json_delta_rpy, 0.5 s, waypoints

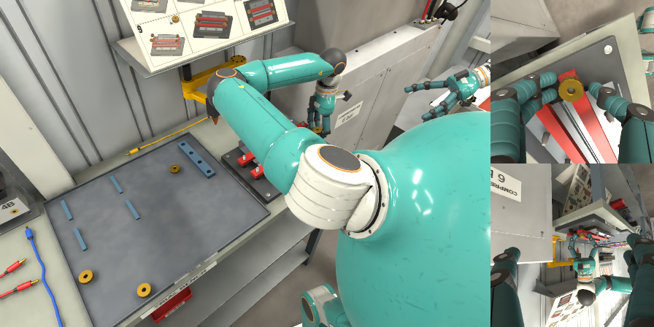R 398 -284 152, 26 79 -56, -95 31 0, 126, tips 0 -75 146, 12 74 147, -12 74 147. L 455 7 69, 1 -4 -100, -99 10 -1, 38, tips 0 29 146, 12 -27 146, -12 -27 147. Base. Camera -146 431 683, 64 -20 -74, -29 -96 0

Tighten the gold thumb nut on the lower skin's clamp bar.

{"right": {"position": {"x": 0.1, "y": -0.1, "z": -0.4}, "rotation": {"roll": 0.0, "pitch": 0.2, "yaw": 0.0}, "thumb": {"thumb_x": 0.0, "thumb_y": 0.1, "thumb_z": 0.0}, "index": {"index_x": 0.0, "index_y": -0.1, "index_z": 0.0}, "middle": {"middle_x": 0.0, "middle_y": -0.1, "middle_z": 0.0}}, "left": {"position": {"x": -0.3, "y": -0.1, "z": 0.3}, "rotation": {"roll": 1.2, "pitch": 0.2, "yaw": 57.0}, "thumb": {"thumb_x": 0.0, "thumb_y": -0.8, "thumb_z": 0.0}, "index": {"index_x": 0.0, "index_y": 0.5, "index_z": -0.1}, "middle": {"middle_x": 0.0, "middle_y": -0.6, "middle_z": -0.1}}}
